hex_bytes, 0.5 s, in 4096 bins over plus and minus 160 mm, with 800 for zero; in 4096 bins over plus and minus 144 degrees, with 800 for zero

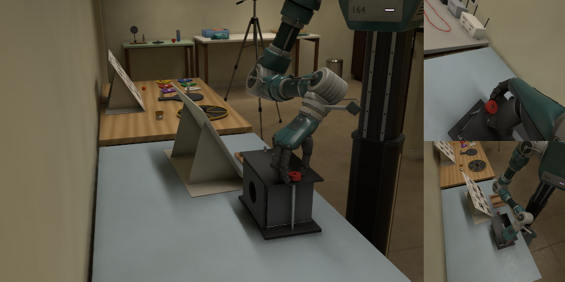R 184 411 915, -1 100 1, -86 0 -51, 36, tips 15 21 124, 23 72 125, 7 73 125, -10 40 64, -21 39 59. Base. Camera 575, -1 33 94, 100 2 0

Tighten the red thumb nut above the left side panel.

80680E7F87FE7FB4A69F58008008008008008008008008008008018127FA80180C800800800
